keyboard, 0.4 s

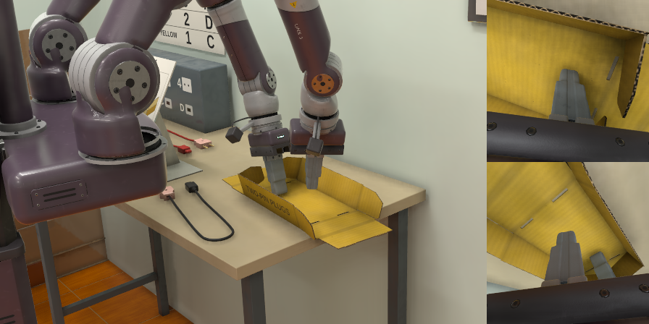R 96 495 1252, -10 96 26, -100 -9 -4, 0. L 37 560 1381, 14 96 -24, -48 28 83, 0. Base. Camera 1374, -2 34 94, 100 7 0

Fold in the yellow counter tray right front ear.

R> a34 r5 s50 k2 e30 j6
